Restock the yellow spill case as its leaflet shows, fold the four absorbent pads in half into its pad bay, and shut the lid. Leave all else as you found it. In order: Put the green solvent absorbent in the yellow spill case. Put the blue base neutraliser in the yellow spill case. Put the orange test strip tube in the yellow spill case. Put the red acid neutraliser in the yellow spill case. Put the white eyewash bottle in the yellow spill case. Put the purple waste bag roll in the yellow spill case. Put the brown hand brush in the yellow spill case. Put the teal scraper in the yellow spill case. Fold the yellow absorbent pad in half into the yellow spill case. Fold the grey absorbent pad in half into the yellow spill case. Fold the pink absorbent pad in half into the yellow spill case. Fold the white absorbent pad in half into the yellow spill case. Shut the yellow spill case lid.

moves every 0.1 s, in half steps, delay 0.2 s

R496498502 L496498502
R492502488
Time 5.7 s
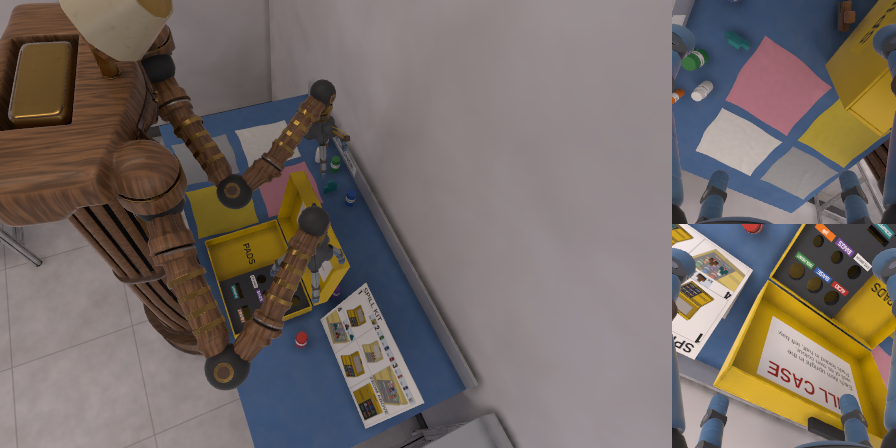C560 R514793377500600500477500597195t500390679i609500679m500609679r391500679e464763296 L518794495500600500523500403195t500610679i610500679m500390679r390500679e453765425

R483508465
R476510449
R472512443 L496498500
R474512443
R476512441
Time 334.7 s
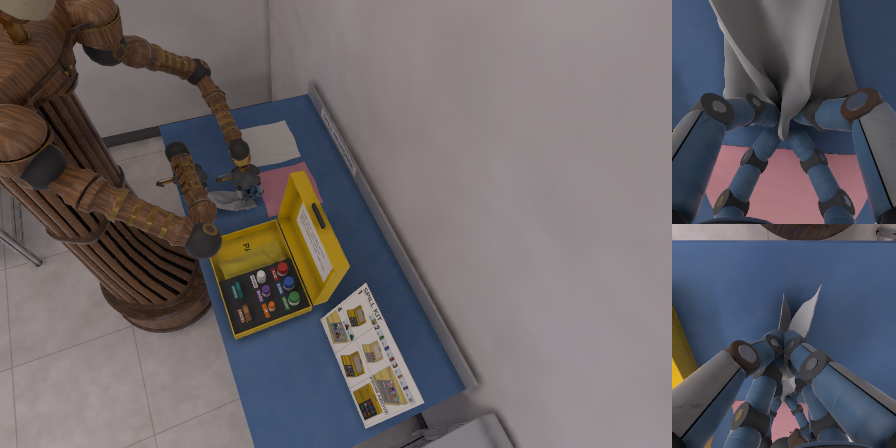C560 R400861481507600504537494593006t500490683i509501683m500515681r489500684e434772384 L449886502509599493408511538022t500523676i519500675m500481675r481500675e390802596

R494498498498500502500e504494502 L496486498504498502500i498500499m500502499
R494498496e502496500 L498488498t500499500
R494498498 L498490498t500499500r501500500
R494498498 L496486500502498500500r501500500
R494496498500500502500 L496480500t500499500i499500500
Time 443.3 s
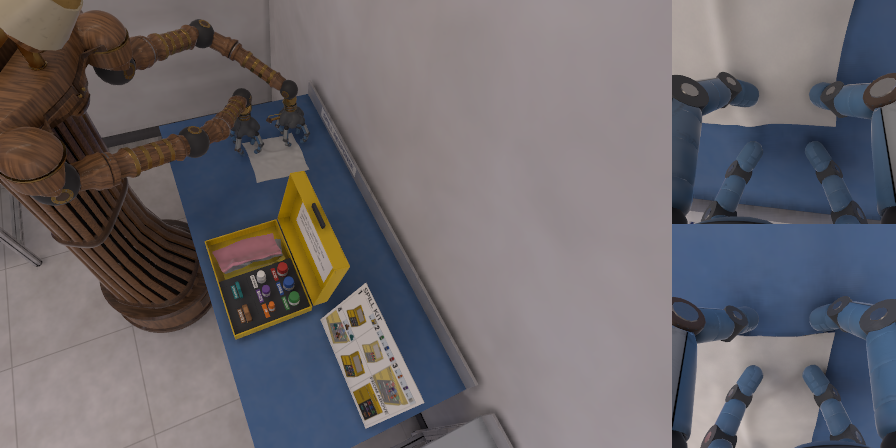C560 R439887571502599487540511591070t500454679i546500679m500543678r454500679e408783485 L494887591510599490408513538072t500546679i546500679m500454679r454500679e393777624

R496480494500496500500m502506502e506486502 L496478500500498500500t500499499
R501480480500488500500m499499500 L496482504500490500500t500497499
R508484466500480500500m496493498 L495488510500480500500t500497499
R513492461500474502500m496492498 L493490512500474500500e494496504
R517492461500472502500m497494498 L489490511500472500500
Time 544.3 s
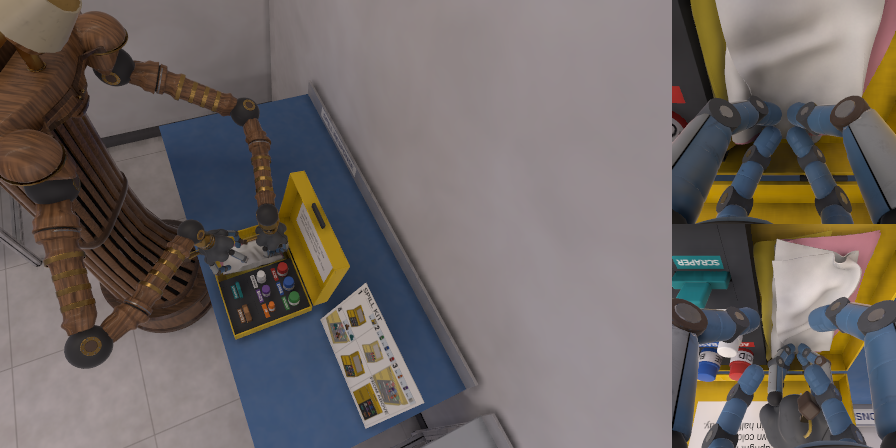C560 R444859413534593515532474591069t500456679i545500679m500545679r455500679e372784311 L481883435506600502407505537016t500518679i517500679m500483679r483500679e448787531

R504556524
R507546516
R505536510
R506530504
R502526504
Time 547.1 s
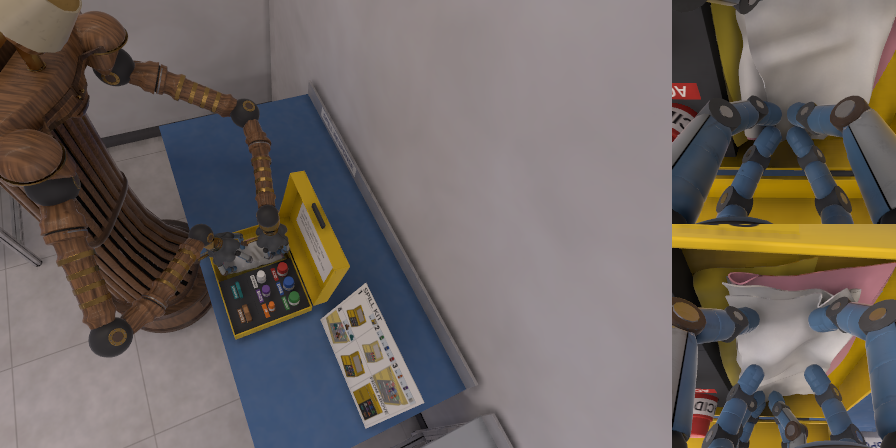C560 R445883423533593515528475593070t500455679i545500678m500545679r455500679e377799320 L482882433508600501407507537016t500518679i517500679m500482679r483500679e448787529

L493502512467500486500
L496506506478500493500e481524551
L500508500
L503506492
Rt500497502i501500501 L503502484
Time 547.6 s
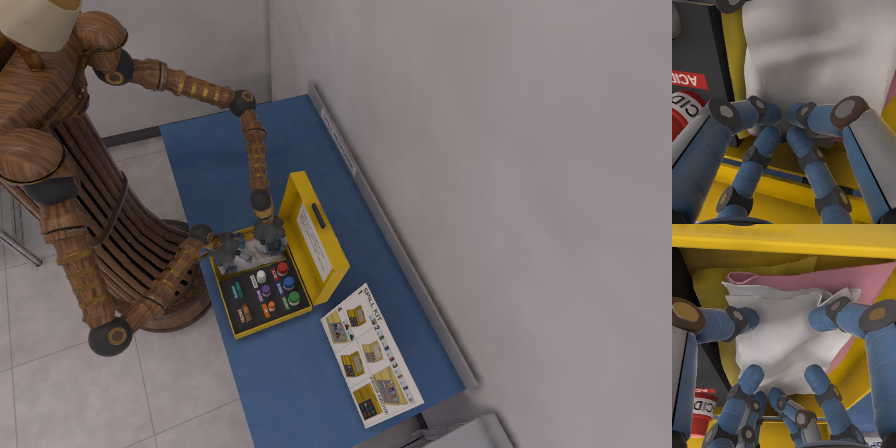C560 R445883423533593515528475593070t500455679i545500679m500545679r455500679e377799320 L482883434517596478409524533016t500518679i517500679m500482679r482500679e443794548

L505498482
L505496486
R498504504502498500500 L505494488
L505494486
hold
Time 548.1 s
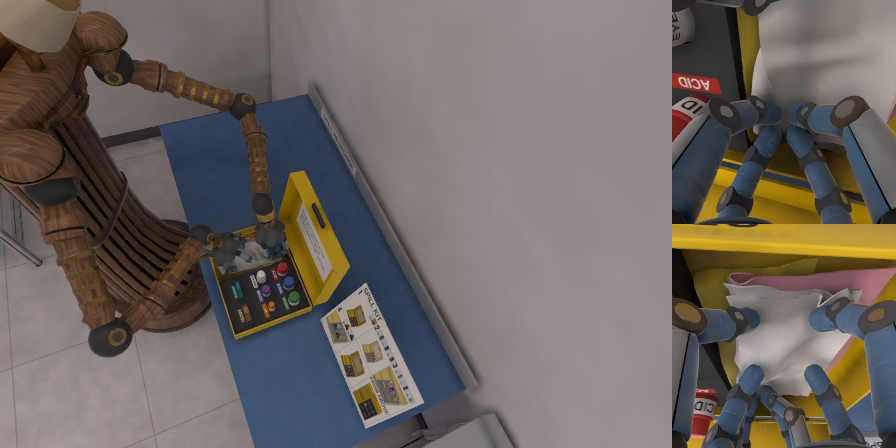C560 R445883423533593516528475593069t500456679i545500679m500545679r455500679e377799320 L483883430517596478409524533016t500518679i517500679m500482679r482500679e443794544

Li501499500
Rt500496501
hold
R498502504 L498496502i501500501
R498492502 L496484502
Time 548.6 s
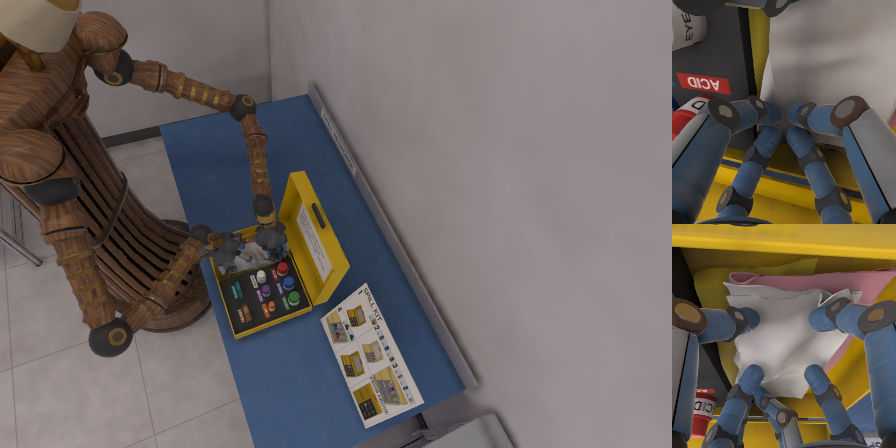C560 R445883423533593516527475593070t500455679i545500679m500545679r455500679e377798320 L484883428517596478409524533016t500518679i518500678m500482679r482500679e444794542

R496478500t500498501i501500500m500499500 L494468506t500502500i503500501m500498500r497500500e508482507
R495464492502502498500t500499500i499500500 L489456515502500500500i502500500
R493454484t500503499i497500499m500498500r502500499 L480450527504500500500t500503500m500497500r497500500
R492448469500504500500t500508497i492500497m500494498r508500497e490458473 L472450536506500502500t500504500i504500499m500495500r495500500
R492446461t500504499i497500500m500498500r503500500 L467450544508500505500t500503500i503500500m500497500r497500500
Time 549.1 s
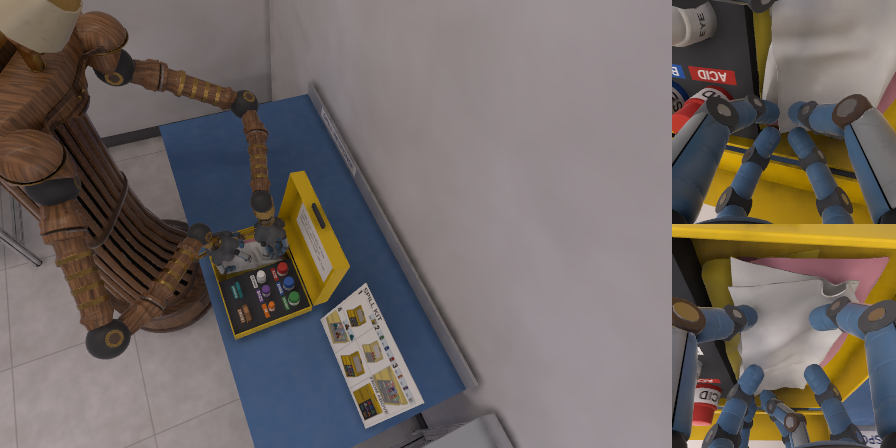C560 R445877421533593517528473592071t500453680i545500679m500544679r455500679e376796318 L482875430517596479409524533019t500520679i520500679m500481679r480500679e445791544

R495448458500504500500t500502499i497500499m500497499r502500499 L465448546508500505500t500506500i507500500m500493500r493500500e506468530
R495450456500504502500t500504499i494500498m500493498r506500498 L465446548508500505500t500503500i503500500m500497500r497500500e506466532
R497450454502504506500t500499500i501500500m500501500r499500500 L463448550508502505500t500507500i507500500m500492500r493500500e504468534
R503450452503502508500t500502499i496500499m500496499r504500499 L463452552506500504500t500502500i503500500m500497500r497500500
R509454456505500512500t500499501i502500502m500503502r498500502 L462458554504500502500t500506500i507500500m500494500r494500500
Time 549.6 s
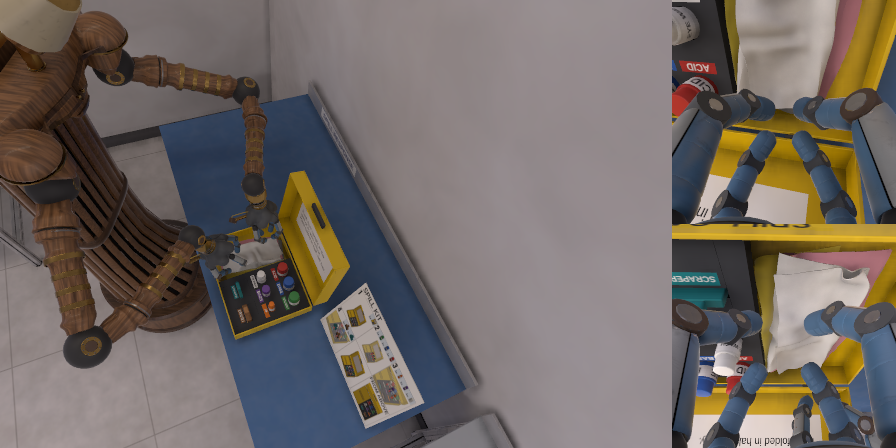C560 R443863410533593516531474591058t500460678i538500677m500537677r462500677e370784310 L473861442515598484408519535032t500526679i525500679m500475679r474500679e446783554

R511460461505500516500t500501500i498500500m500498500r501500500 L463464552t500503500i503500500m500497500r497500500
R512466467505500516500t500505499i492500498m500492498r507500498 L467470546t500505500i505500500m500495500r495500500
R512470473505498512500t500500501i501500501m500501501r499500501 L471474540e492484534
R510474477505498510500t500501500i498500500m500498500r502500500 L476478533t500503500i503500500m500497500r497500500
R507478482503500508500t500498501i506500502m500506502r495500502 L480482527i502500500
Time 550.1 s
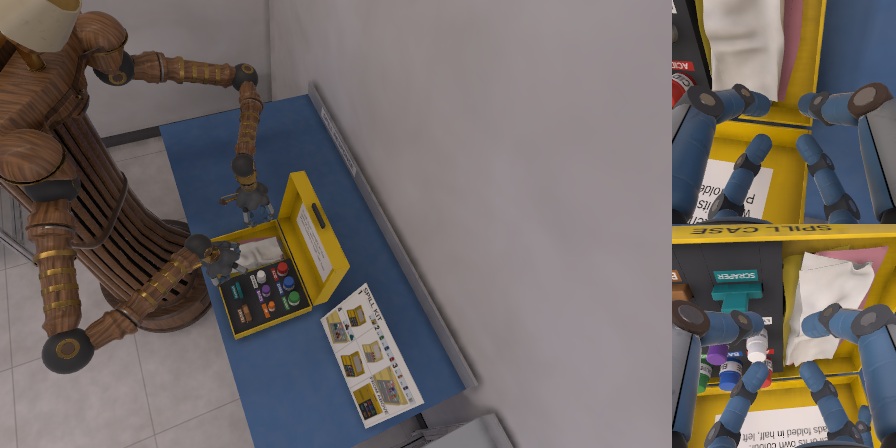C560 R446852399522596520535473590053t500462677i534500677m500534677r465500677e367769304 L464852455514598486408518535045t500533679i532500679m500468679r468500678e444779567

R503486492 L487490515
R500494500500500502500t500499501 Lm500499500
L498500502
hold
hold
